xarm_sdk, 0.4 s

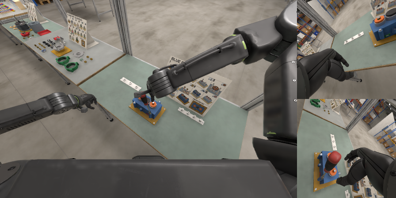R 417 -12 1159, 0 -1 -100, 99 16 -1, 55, tips 12 5 104, 20 73 105, 5 73 105, -8 34 56, -18 33 50. L 421 324 1042, 0 0 -100, -99 17 0, 10, tips 13 -24 105, 13 -56 106, 5 -37 62, -9 -34 55, -18 -33 50. Base. Head 0 56. Camera 125 2 1551, 56 0 -83, 0 -100 0
right.set_servo_cartesian([416.6, -11.5, 1159.0, -179.7, 0.4, 99.4])
right.set_gripper_position(583)
right.move_thumb(12.4, 5.3, 104.4)
right.move_index(20.0, 73.1, 105.2)
right.move_middle(5.3, 73.1, 105.3)
right.move_ring(-8.3, 34.0, 55.6)
right.move_little(-18.1, 32.9, 50.1)
left.set_servo_cartesian([421.3, 323.8, 1042.0, 179.9, 0.0, -99.7])
left.set_gripper_position(104)
left.move_thumb(13.0, -23.7, 105.0)
left.move_index(12.7, -55.7, 105.7)
left.move_middle(5.4, -36.7, 62.3)
left.move_ring(-8.5, -33.9, 55.3)
left.move_little(-18.1, -33.2, 49.7)
base.move(0.0, 0.0, 0.0)
head.move(0.0, 55.9)

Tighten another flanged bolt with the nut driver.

right.set_servo_cartesian([412.3, 13.8, 1205.5, -180.1, 0.5, 99.8])
right.set_gripper_position(592)
right.move_thumb(12.4, 4.7, 104.4)
right.move_index(20.0, 73.5, 105.1)
right.move_middle(5.3, 73.4, 105.3)
right.move_ring(-8.3, 33.9, 55.8)
right.move_little(-17.8, 33.0, 49.7)
left.set_servo_cartesian([420.7, 323.7, 1042.4, 179.9, 0.0, -99.7])
left.set_gripper_position(102)
left.move_thumb(12.8, -23.2, 105.0)
left.move_index(12.6, -55.4, 105.7)
left.move_middle(5.3, -36.0, 61.7)
left.move_ring(-8.6, -33.9, 55.0)
left.move_little(-18.1, -33.3, 49.7)
base.move(0.0, -0.1, 0.0)
head.move(-0.1, 55.9)
